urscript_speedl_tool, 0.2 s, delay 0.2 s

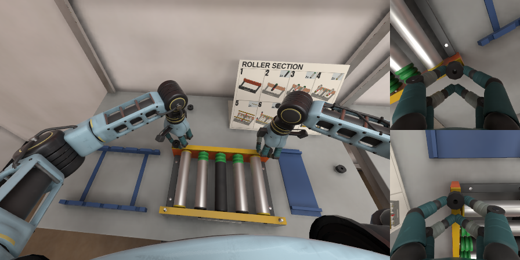R 253 515 278, -1 100 0, -8 0 -100, 23, tips 18 -19 130, 19 21 130, -19 5 126, -19 -5 126. L -62 514 320, -1 100 0, -82 0 57, 23, tips 19 19 130, 19 -20 131, -19 -5 126, -19 5 126. Base. Camera 612, 0 81 58, 100 0 0

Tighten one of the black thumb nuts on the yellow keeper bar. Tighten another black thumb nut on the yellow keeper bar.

speedl(in_tool([0.010, -0.036, 0.001, 0.00, 0.00, 2.05]), a=5) # right
rq_move(236) # right
set_thumb([0.000, 0.000, 0.000]) # right
set_index([0.000, 0.000, 0.000]) # right
set_middle([0.000, 0.000, 0.000]) # right
set_ring([0.000, 0.000, 0.000]) # right
speedl(in_tool([0.008, -0.039, 0.000, -0.01, -0.01, 2.19]), a=5) # left
rq_move(236) # left
set_thumb([-0.002, 0.004, 0.006]) # left
set_index([0.000, -0.005, 0.005]) # left
set_middle([0.000, -0.005, 0.002]) # left
set_ring([0.000, 0.001, 0.006]) # left
set_base([0.000, 0.000, 0.00])
